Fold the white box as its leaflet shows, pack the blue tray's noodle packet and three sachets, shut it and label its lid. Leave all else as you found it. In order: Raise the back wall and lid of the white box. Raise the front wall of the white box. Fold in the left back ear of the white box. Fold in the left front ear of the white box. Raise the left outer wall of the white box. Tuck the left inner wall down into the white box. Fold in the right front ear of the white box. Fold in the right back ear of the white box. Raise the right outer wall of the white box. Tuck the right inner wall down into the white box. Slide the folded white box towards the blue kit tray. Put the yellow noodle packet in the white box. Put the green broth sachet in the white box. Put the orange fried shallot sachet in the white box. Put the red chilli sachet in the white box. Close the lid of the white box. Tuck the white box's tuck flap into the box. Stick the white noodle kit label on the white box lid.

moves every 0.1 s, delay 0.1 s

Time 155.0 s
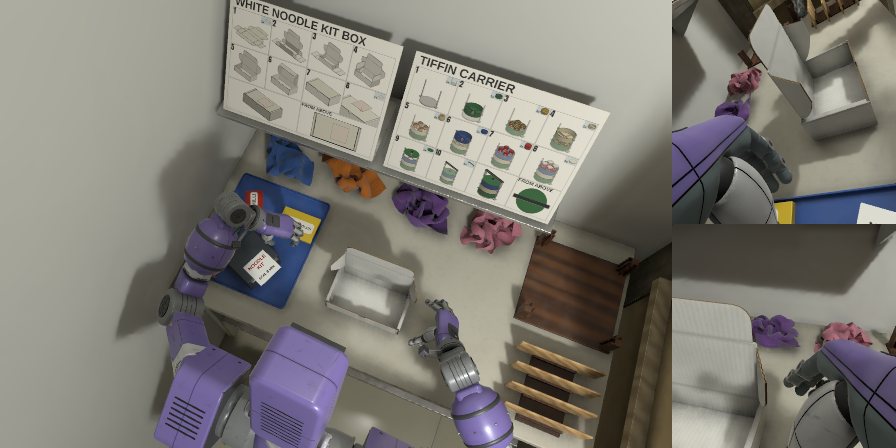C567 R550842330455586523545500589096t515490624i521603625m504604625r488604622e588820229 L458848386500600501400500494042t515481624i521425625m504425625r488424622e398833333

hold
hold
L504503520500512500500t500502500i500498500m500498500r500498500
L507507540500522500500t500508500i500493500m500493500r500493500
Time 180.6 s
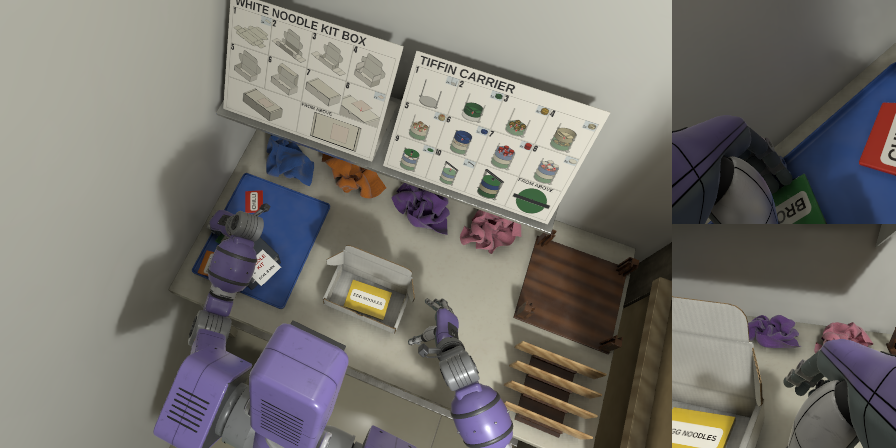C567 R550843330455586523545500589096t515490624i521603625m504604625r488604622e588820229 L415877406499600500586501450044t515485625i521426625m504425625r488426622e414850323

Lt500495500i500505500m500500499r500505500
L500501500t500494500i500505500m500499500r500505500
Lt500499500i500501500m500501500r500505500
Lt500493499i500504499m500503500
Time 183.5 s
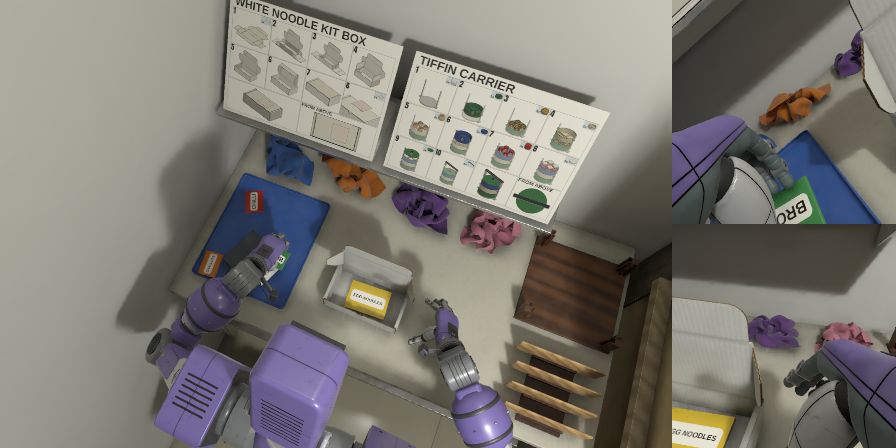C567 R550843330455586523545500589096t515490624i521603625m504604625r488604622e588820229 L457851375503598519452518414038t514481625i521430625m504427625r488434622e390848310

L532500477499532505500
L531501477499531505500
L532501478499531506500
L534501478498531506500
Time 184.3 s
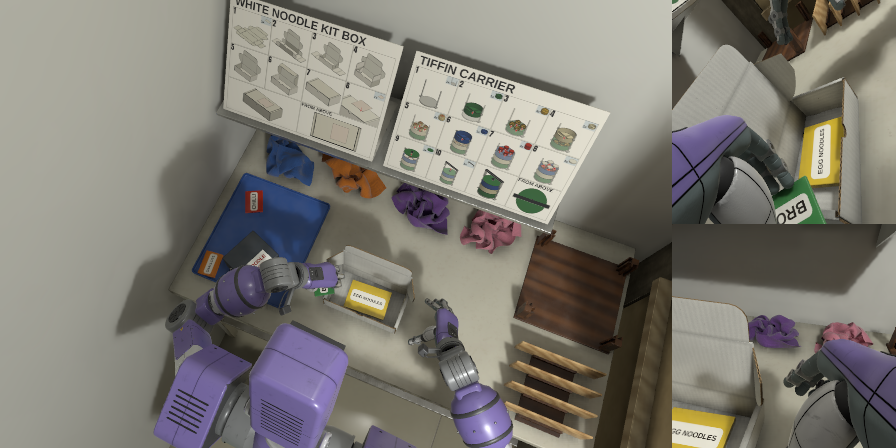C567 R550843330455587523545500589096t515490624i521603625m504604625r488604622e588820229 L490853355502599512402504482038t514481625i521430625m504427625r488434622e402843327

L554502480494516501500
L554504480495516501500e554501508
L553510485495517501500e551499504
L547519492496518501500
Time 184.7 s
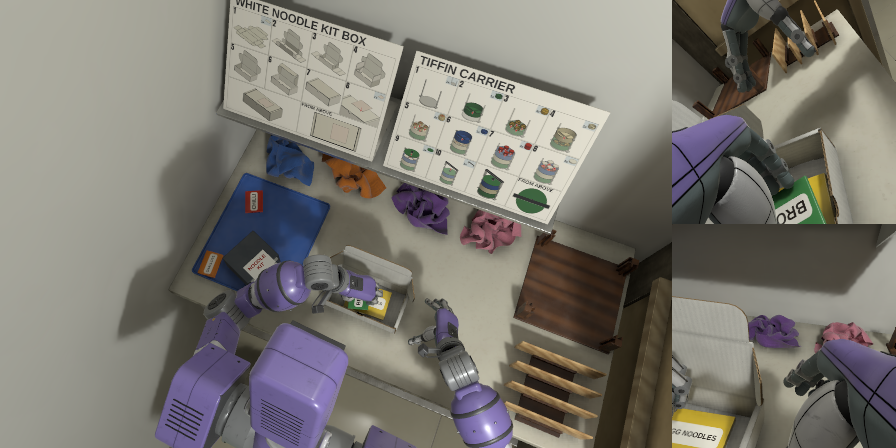C567 R550843330455587523545500589096t515490624i521603625m504604625r488604622e588821229 L514855346501600503400501508038t514481625i521430625m504426625r488434622e426844334

L530534500498513500500
L514547504499508499500
L503540504
L499523502
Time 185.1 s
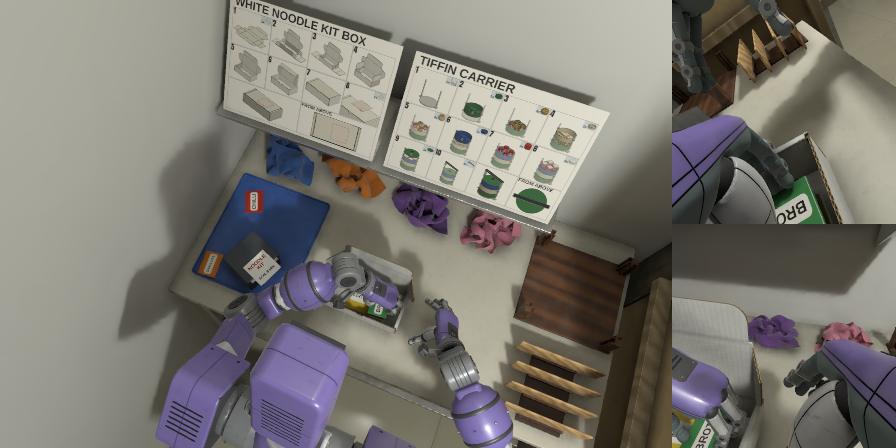C567 R550843330455586523545500589096t515490624i521603625m504604625r488604622e588820229 L526870346500600499403500525038t514481625i521430625m504426625r488434622e438844332

L499511501
hold
hold
hold
Lt502482496
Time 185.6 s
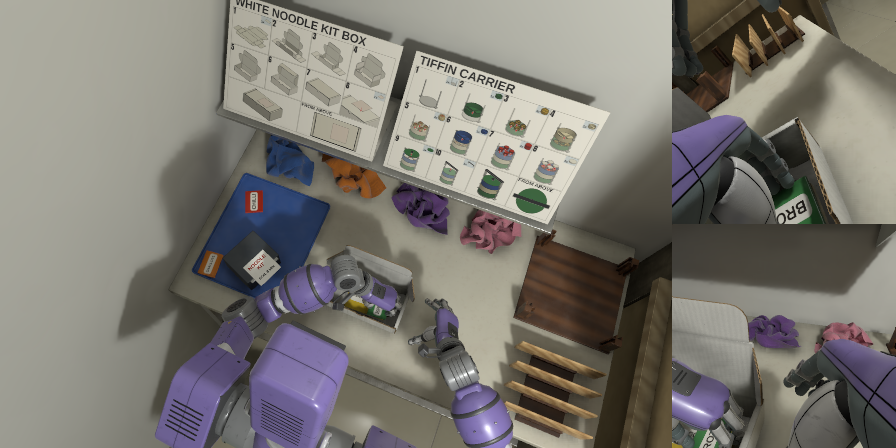C567 R550843330455586523545500589096t515490624i521603625m504604625r488604622e588820229 L526874347501600499403501525038t514481625i521430625m504426625r488434622e437846331

Lt502489498i499503499m500501499r500494501
Lt501503500i500490500m500491500r500484501
Lt501514500i500482500m500487500r500478500
Lt501517500i500481500m500485500
Lt500513500i500489500m500488500r500490499
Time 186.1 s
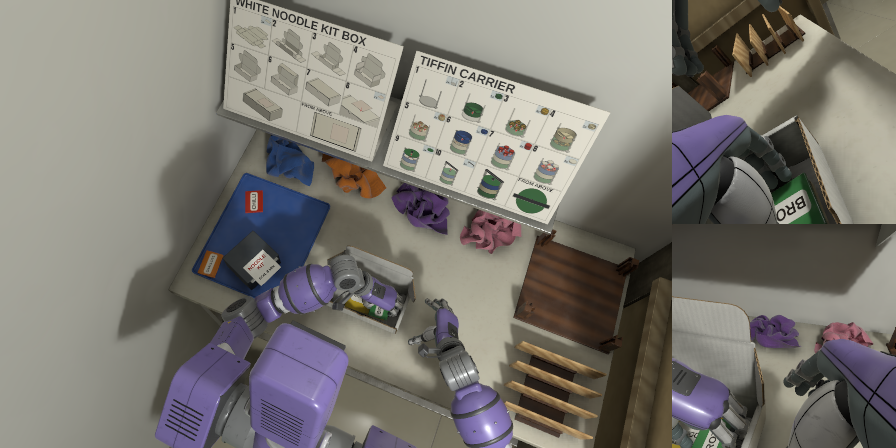C567 R550843330455586523545500589096t515490624i521603625m504604625r488604622e588820229 L526874347501600500403501525055t515487625i521417626m504417625r488417622e437846331

Lt500505500m500491500
hold
L500497500m500497499
L499479499m500499499
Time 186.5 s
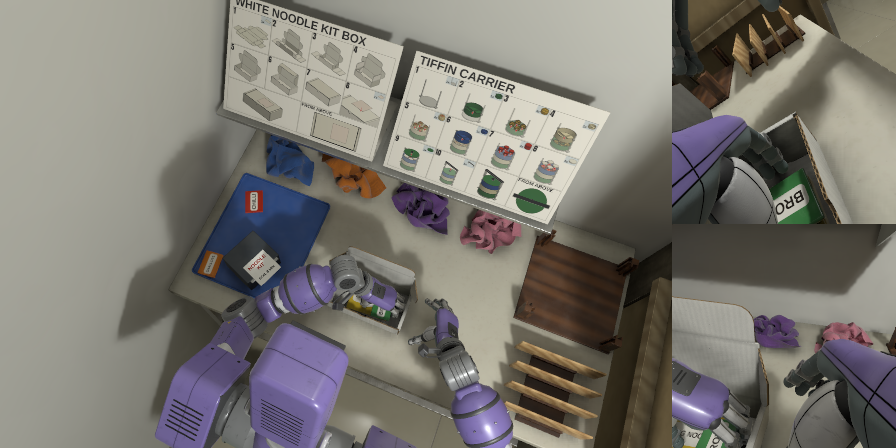C567 R550843330455586523545500589096t515490624i521603625m504604625r488604622e588820229 L526874347501600499403501525073t515496625i521410625m504407625r488411622e437846331

L497460498500498500500m500501500
L490454496500492501500m500503501
L480459497501486501500m500504501
L464474505502484500500
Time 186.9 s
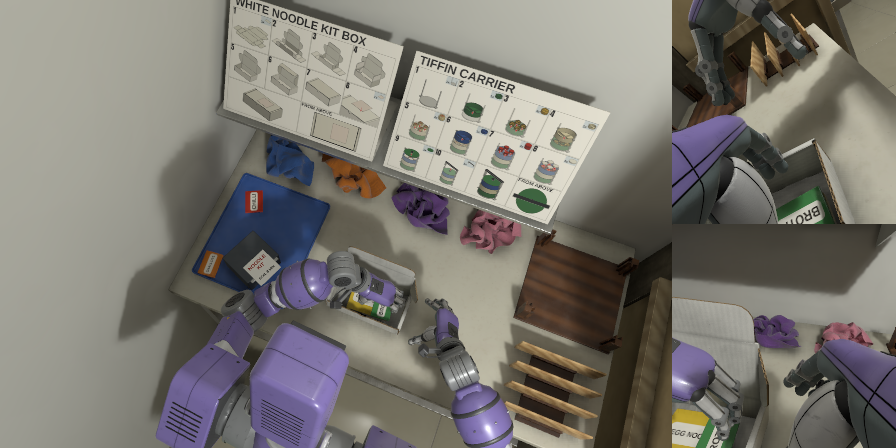C567 R550843330455586523545500589096t515490624i521603625m504604625r488604622e588820229 L522858345500600500401500516072t515496625i521410625m504408625r488410622e436843334

L451490515504484499500
L446497519505484498500
L445498519505484498500
L445499519505484499500e448500483
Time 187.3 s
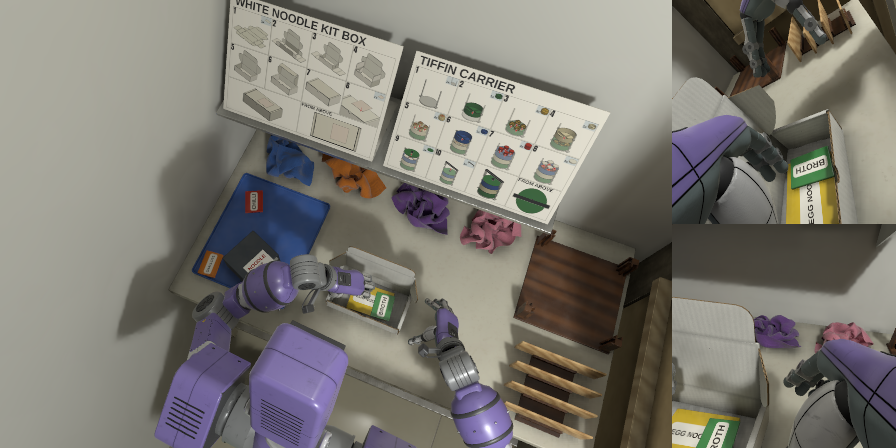C567 R550842330455586523545500589096t515490624i521603625m504604625r488604622e588820229 L501853351502600507400503492071t515496625i521410625m504410626r488410622e418843333

L445498520506483499500
L449498521505479497500
L455499522503474496500
L462500522501471496500
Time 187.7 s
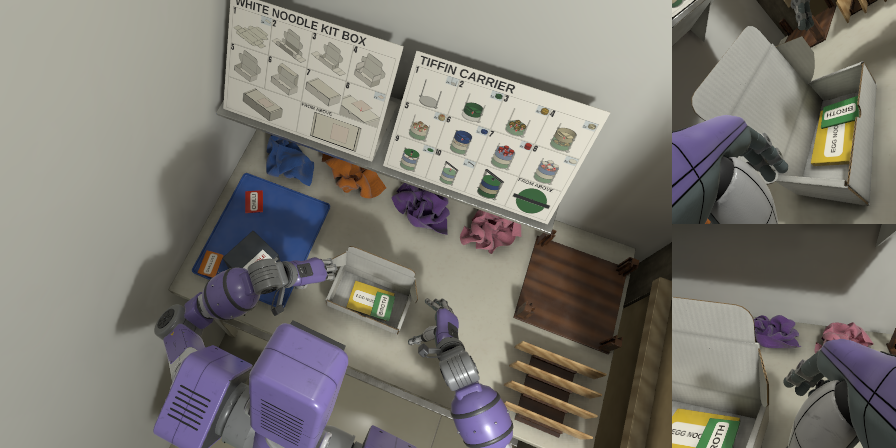C567 R550842330455586523545500589096t515490624i521603625m504604625r488604622e588820229 L478852360503599515408509463071t515496625i521411625m504410626r488410622e396842324

L467500521500469495500
L469500521500468495500e494509480
L470500521501469495500e500511483
L470501521501469495500
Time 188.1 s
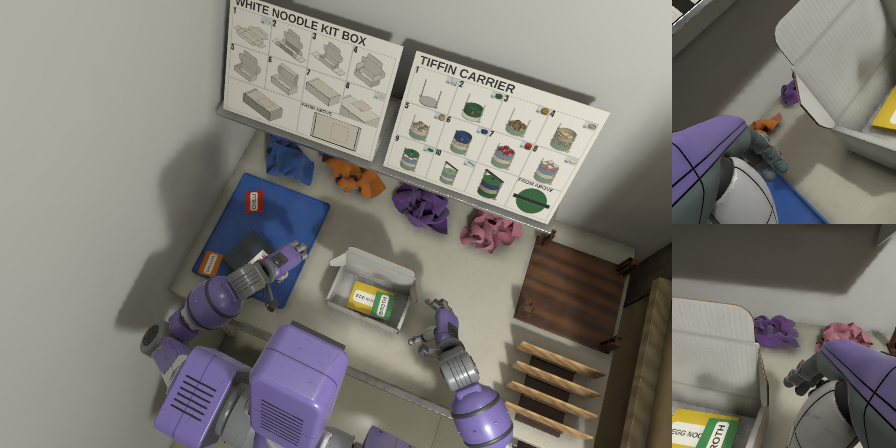C567 R550842330455586523545500589096t515490624i521603625m504604625r488604622e588820229 L465851368504598517431515429071t515496625i521411625m504410626r488410622e388843314

L470501521500468495500
L471500520500469495500
L470501520500469495500
L469501519500468495500
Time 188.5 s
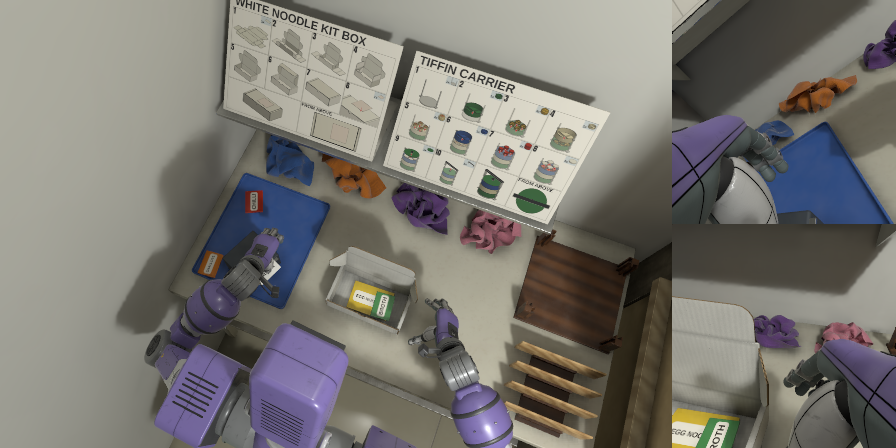C567 R550842330455586523545500589096t515490624i521603625m504604625r488604622e588820229 L450851379504598520478520404071t515496625i521411625m504410626r488410622e390848309

L469500515499469495500
L466501506498469496500
L464502498497468497500
L463502493495468497500
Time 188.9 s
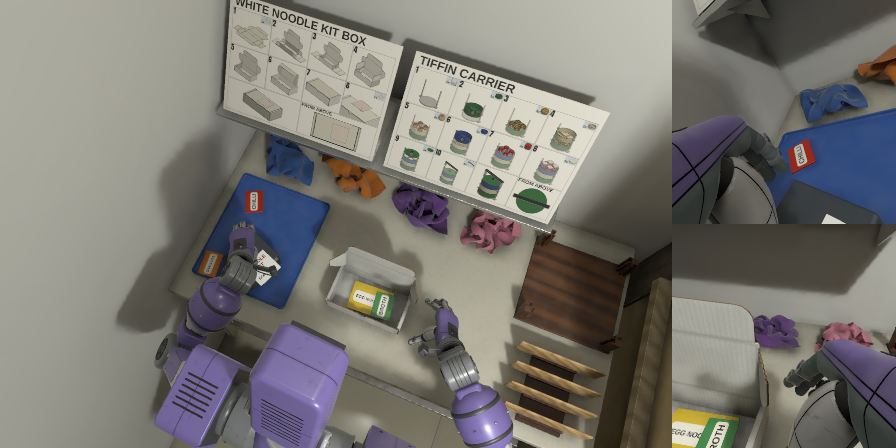C567 R550843330455586523545500589096t515490624i521603625m504604625r488604622e588820229 L435851383502598519526518405071t515496625i521411625m504410626r488410622e395851308

L464501492495470497500
L471500494496475498500e511504502
L479500497497482499500e541517498
L481502496497484499500e560523495
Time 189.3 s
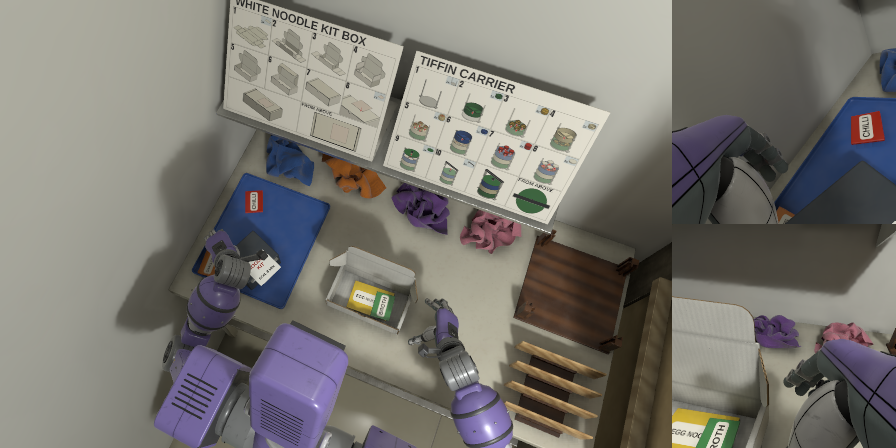C567 R550842330455586523545500589096t515490624i521603625m504604625r488604622e588820229 L420851380500599514562512423071t515496625i521411625m504410626r488410622e398853308

L482503495496484499500e556516498
L475502494496479499500e553507505
L468504493495474498500e551501510
L473520494493477499500e537500504
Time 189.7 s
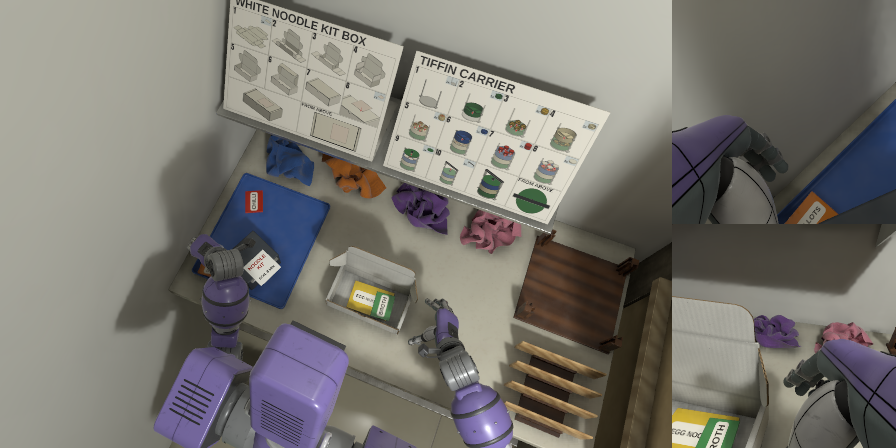C567 R550843330455586523545500589096t515490624i521603625m504604625r488604622e588820229 L409852377500600509582506444071t515496625i521411625m504410626r488410622e422860308

L482534496492483500500e519502494
L491528498494491501500
L498511500
hold
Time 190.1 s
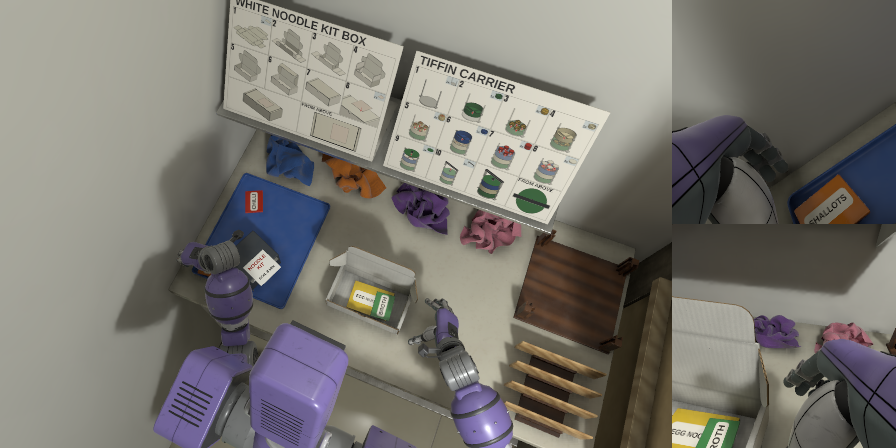C567 R550842330455586523545500589096t515490624i521603625m504604625r488604622e588820229 L402862375499600500593501463071t515496625i521411625m504410626r488410622e432861307

hold
hold
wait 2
L501500501
hold
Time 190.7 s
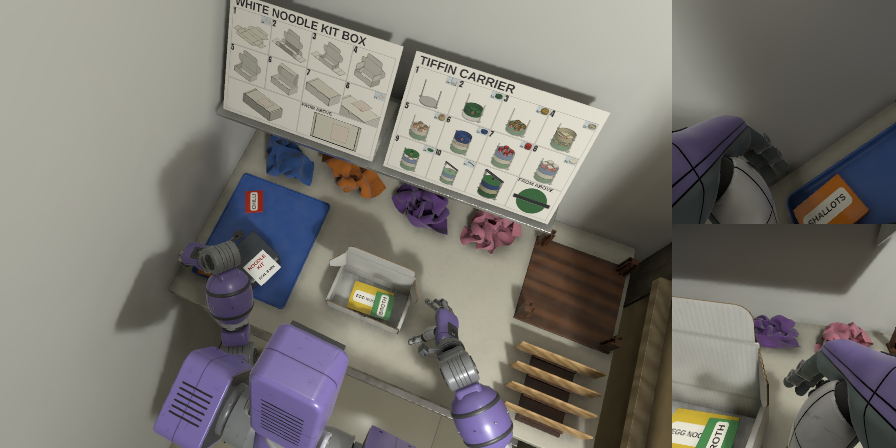C567 R550843330455586523545500589096t515490624i521603625m504604625r488604622e588820229 L402862375499600500593501462071t515496625i521411625m504410626r488410622e432861307

hold
hold
L501511500t500496500i500504500m500504500r500503500
L501523501
L501527501t500498500i500502500m500501500
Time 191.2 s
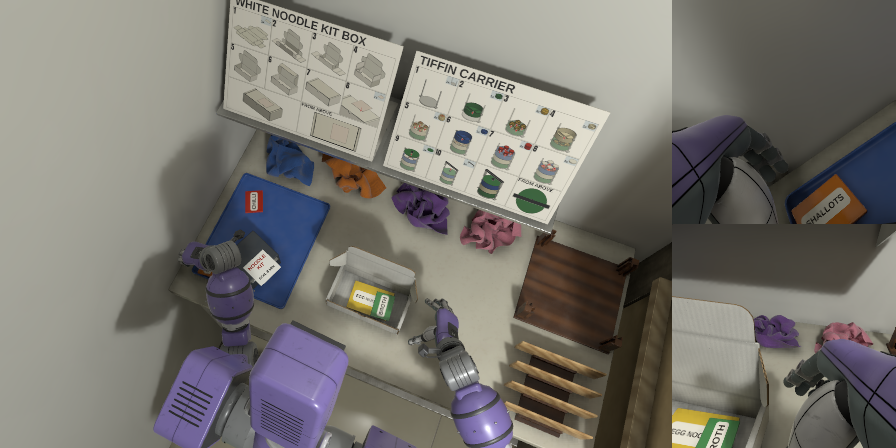C567 R550842330455586523545500589096t515490624i521603625m504604625r488604622e588820229 L402864376499600500593501462070t515496625i521411625m504411626r488411622e433861306

L501526501t501485499i500508500m500504499
L500522500t500498500i500502500m500501500
L500516499t500487499i500508500m500505499
L500508500t499507500i500496500m500499500
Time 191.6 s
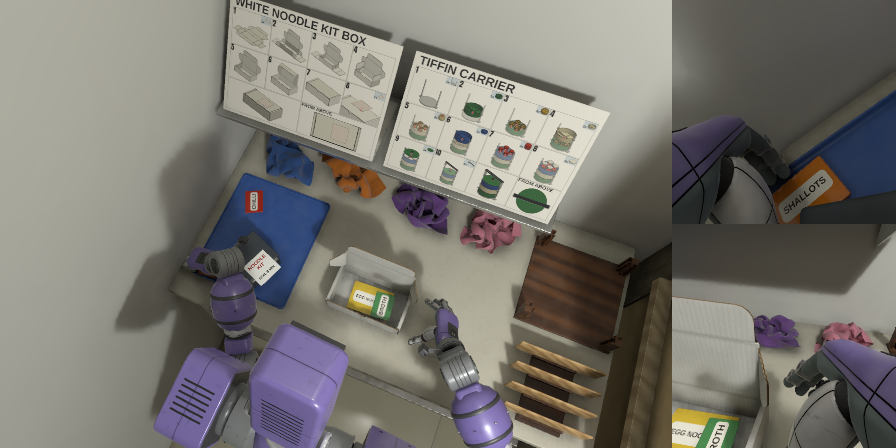C567 R550843330455586523545500589096t515490624i521603625m504604625r488604622e588820229 L403874376499600500592501462056t515487625i521417626m504415625r488413622e434863300

hold
Li500494500
Li500495500
hold
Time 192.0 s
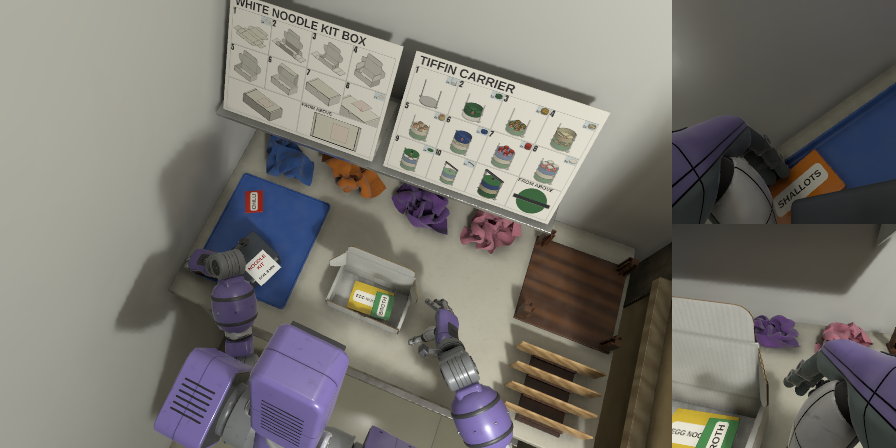C567 R550842330455586523545500589096t515490624i521603625m504604625r488604622e588820229 L403877376499600501593501462060t515490624i521417625m504415625r488413622e434863299

Lt501496500i500503500m500504500r500504500
Lt501495500m500505501r500505500
Lr500505500
Lt500496500i500505500m500505500r500505500
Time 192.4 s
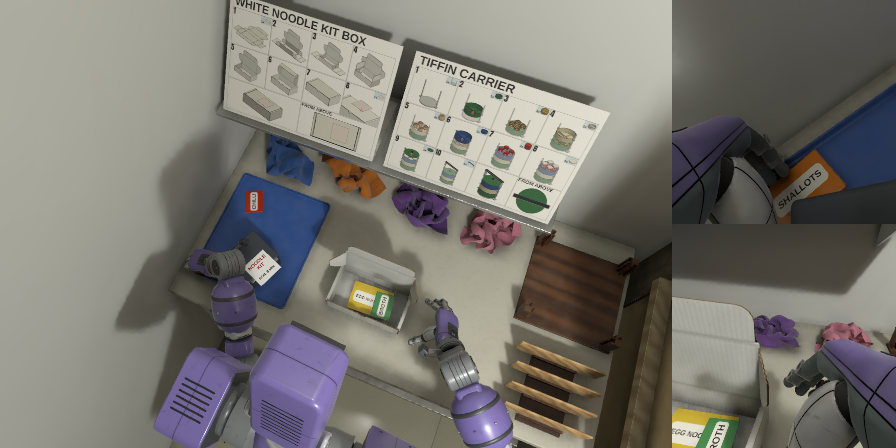C567 R550843330455586523545500589096t515490624i521603625m504604625r488604622e588820229 L403877376499600501593502462058t515489624i521416625m504416625r488416622e434863299

Lt500496500i500505500m500505500r500505500
Lt500496500i500505500m500505500r500505500
Lt500496500i500499500m500504500r500505500
Lt500496500m500504501r500505500
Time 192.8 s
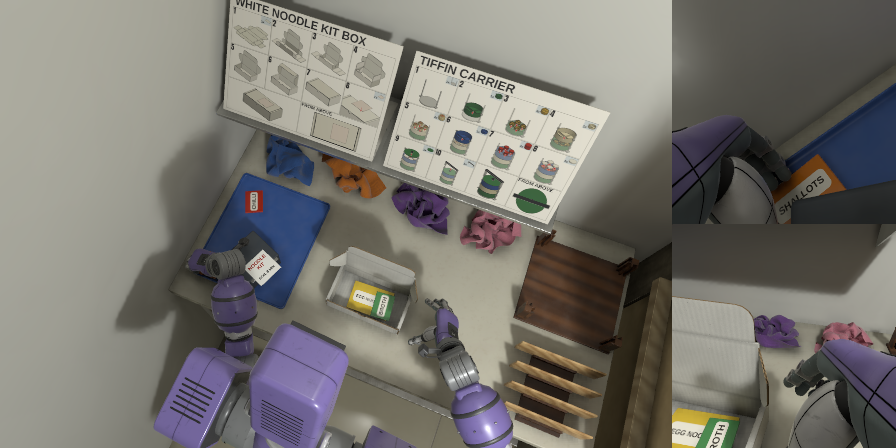C567 R550843330455586523545500589096t515490624i521603625m504604625r488604622e588820229 L403877376499600501593502462048t515485624i521422625m504422625r488422622e434863299

Lt500496500m500504501r500505500
Lt500496500m500504501r500505500
Lt500496500m500505500r500505500
Lt500496500m500505500r500505500
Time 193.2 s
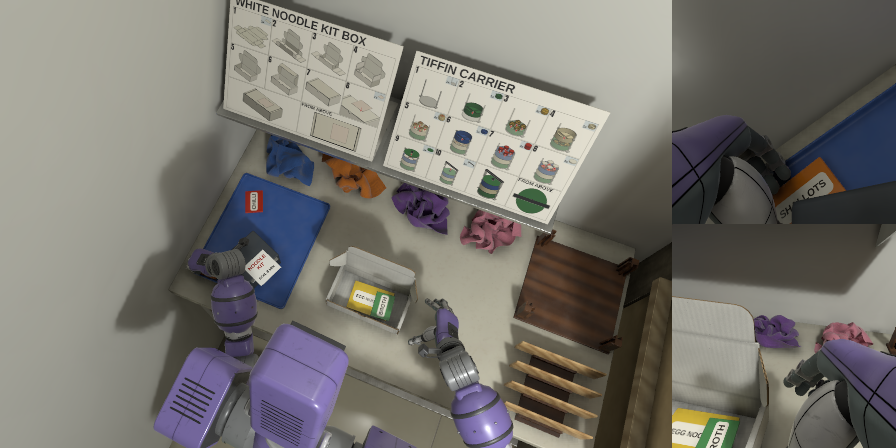C567 R550842330455586523545500589096t515490624i521603625m504604625r488604622e588820229 L403877376499600501593502462043t515481624i521419625m504426625r488428622e434863299

Lt500501500m500505500r500505500
Lm500505500r500505500
Lm500505500r500505500
Lm500505500r500505500
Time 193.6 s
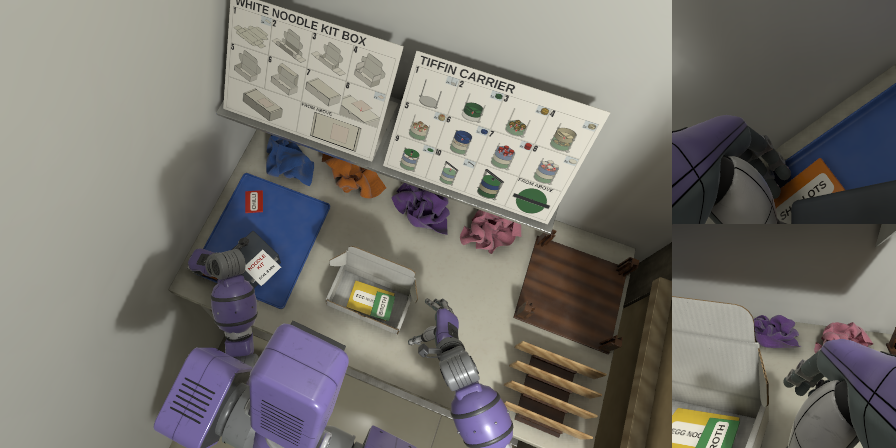C567 R550843330455586523545500589096t515490624i521603625m504604625r488604622e588820229 L403877376499600501593501462039t515480625i521419625m504432625r488434622e434863299

Lm500504500r500505500
Lm500504501r500505500
Lm500504501r500505500
Lm500504500r500505500
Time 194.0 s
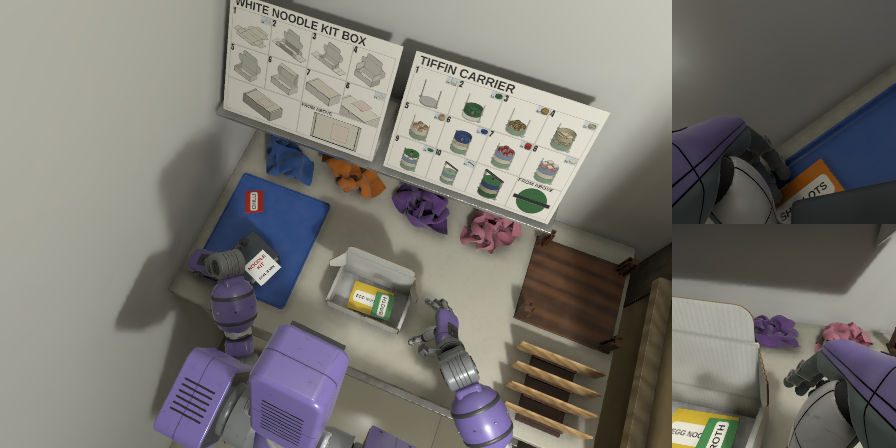C567 R550842330455586523545500589096t515490624i521603625m504604625r488604622e588820229 L403877376499600501593501462037t515480625i521419625m504437625r488440622e434863299

Lm500505500r500505500
Lm500505500r500505500
Lr500504500
Lm500504500
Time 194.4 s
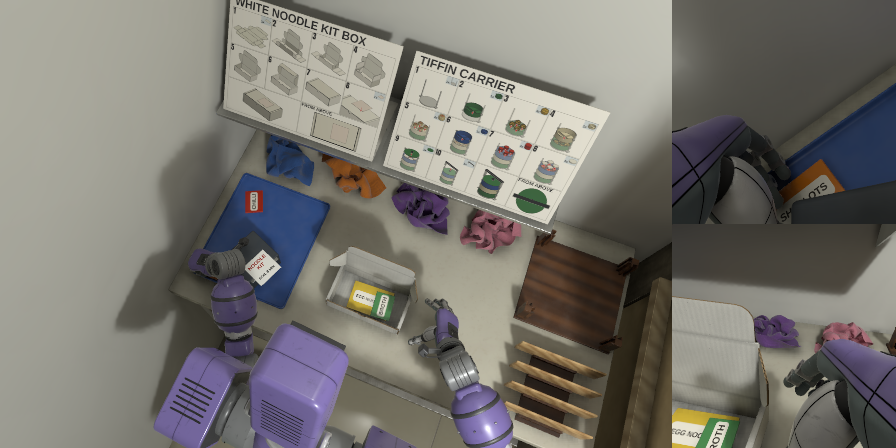C567 R550843330455586523545500589096t515490624i521603625m504604625r488604622e588820229 L403877376499600501593501462035t515481625i521419625m504443625r488447622e434863299

Lm500504501
Lm500504501
Lt500492499i500503500m500499500r500489500
Lt501486498i500507500m500499499
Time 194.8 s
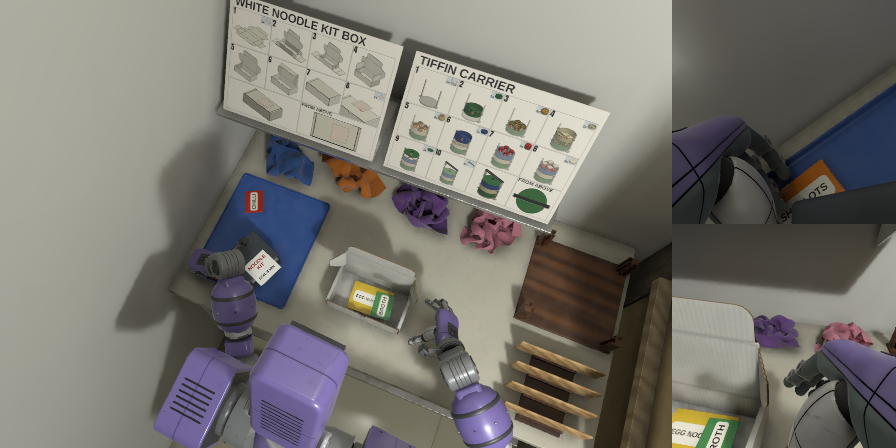C567 R550842330455586523545500589096t515490624i521603625m504604625r488604622e588820229 L403877376499600501593501462032t515481625i521419625m504448625r488449622e434863299

Lt501480496i500510499m500501498
Lt501484496
hold
L500502500
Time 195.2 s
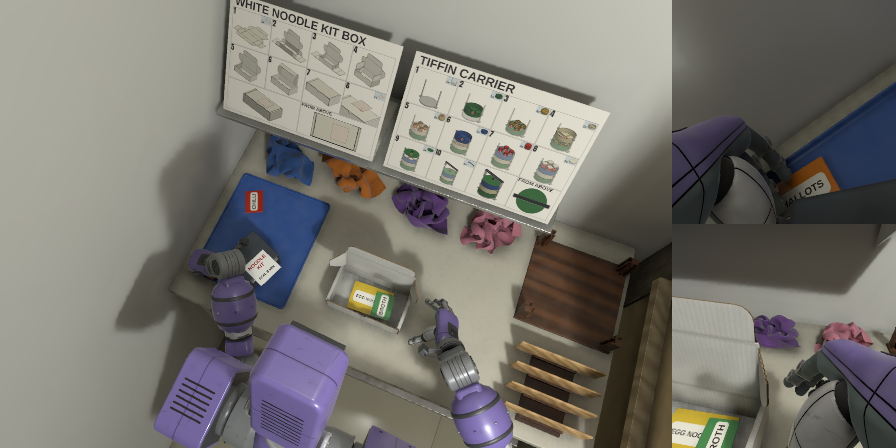C567 R550843330455586523545500589096t515490624i521603625m504604625r488604622e588820229 L403877376499600500593501462022t515472624i522421626m504449623r488439621e434863299

hold
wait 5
L499498500
L499494500
L500491500
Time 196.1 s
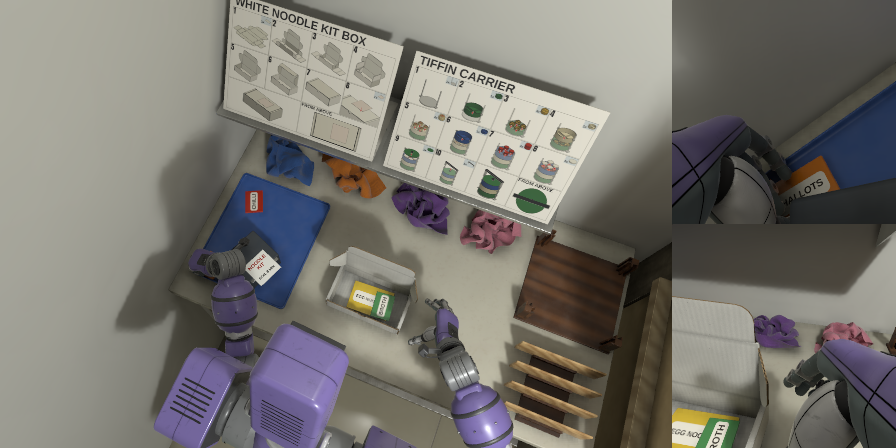C567 R550843330455586523545500589096t515490624i521603625m504604625r488604622e588820229 L403877376499600500593501462021t515471623i522420626m504450623r488439622e434863299

L500489500
L499482499
L498474499
L499470500
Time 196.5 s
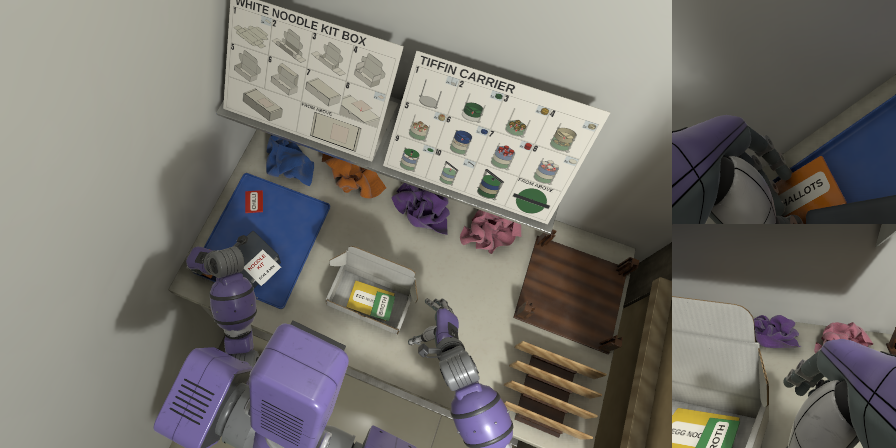C567 R550842330455586523545500589096t515490624i521603625m504604625r488604622e588820229 L402871376499600500593501462021t514471623i522420626m504450623r488438622e434863302

L500469501
L501470501
L502473501e503491520
L501483500e505494513
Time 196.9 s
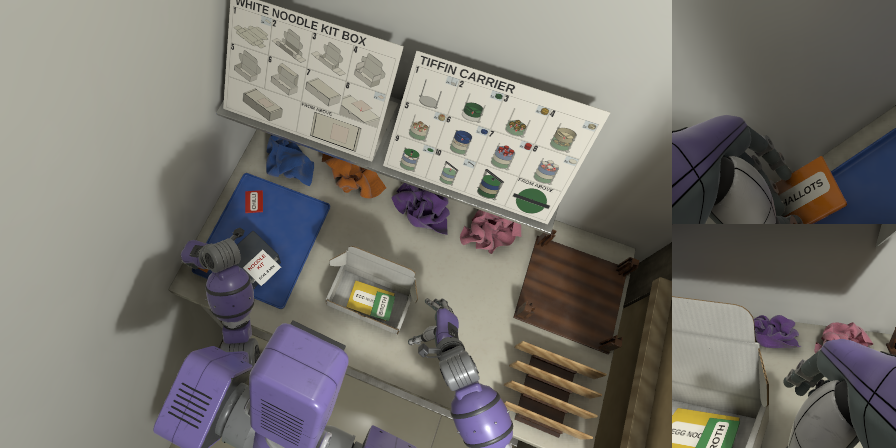C567 R550842330455586523545500589096t515490624i521603625m504604625r488604622e588820229 L402860376499600501593501462021t514471623i522420626m504450623r488438622e433860310

hold
L500500500
hold
L503500501500502500500
L517499504502513501500
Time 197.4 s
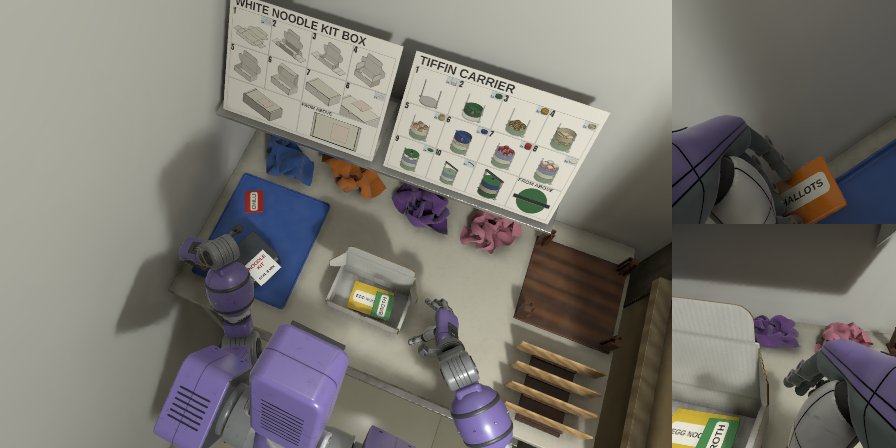C567 R550842330455586523545500589096t515490624i521603625m504604625r488604622e588820229 L403854376499600500593501462021t514471623i522420626m504450623r488438622e434858313

L532498506505525502500
L539497506506530502500
L539497506506531502500
L539498507505531502500
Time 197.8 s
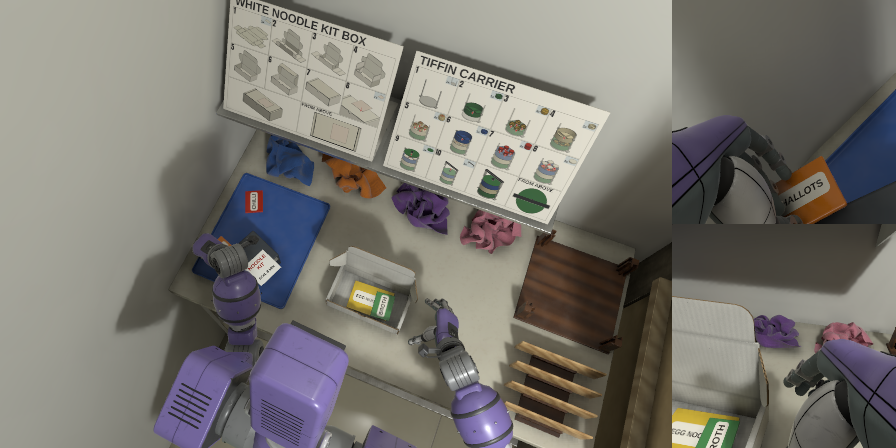C567 R550843330455586523545500589096t515490624i521603625m504604625r488604622e588820229 L412853378497600505580505441021t514471623i522420626m504450623r488438622e436860308

L538498507505531502500e493505487
L538497507506531502500e476504491
L538497506506531501500e460501497
L536498502505531501500e455498500
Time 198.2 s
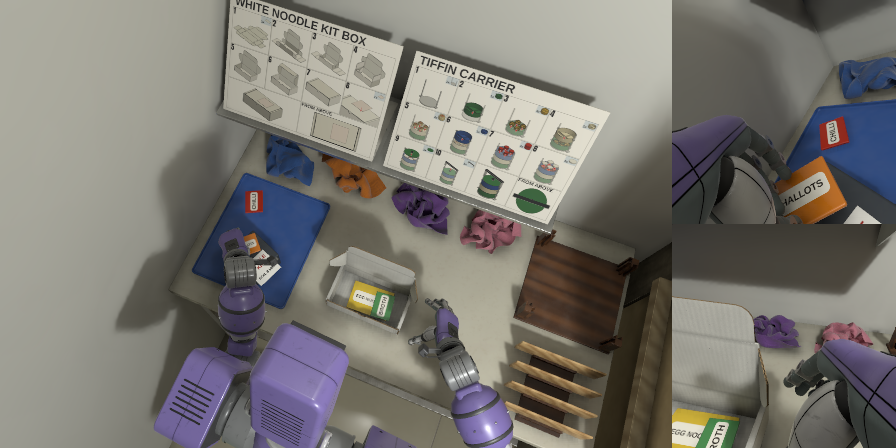C567 R550842330455586523545500589096t515490624i521603625m504604625r488604622e588820229 L431852382498599516538515409021t514471623i522420626m504450623r488438622e432863302

L536499497503532503500e465497500
L534500489501532504500e478497498
L532500483500531504500e484498498
L531501480500531504500
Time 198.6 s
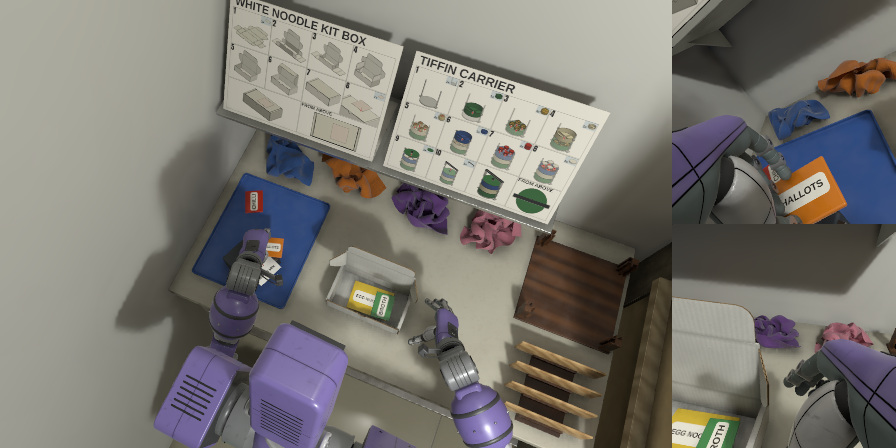C567 R550842330455586523545500589096t515490624i521603625m504604625r488604622e588820229 L447851381502598520492520402021t514471623i522420626m504450623r488438622e417862302

R500500500 L531500479500531505500
L530500479499531505500
L531500479499531506500
L531500480499531506500
